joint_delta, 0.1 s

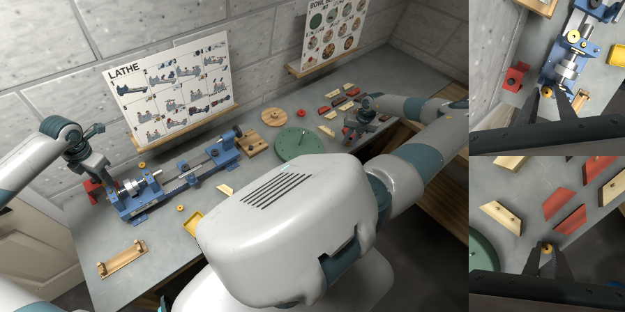R joints 73 94 -108 80 -81 56 -148, 329 -786 18, 0 1 -100, -77 -64 -1, 24. L joints 88 39 -88 100 88 -90 3, 621 208 200, 0 0 -100, -84 -54 0, 35. Torso joints 806. Base. Camera 49 83 926, 47 -34 -82, -57 -82 1

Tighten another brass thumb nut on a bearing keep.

R501501501501499502501477 L494498509494501492843500 T499 B500500500
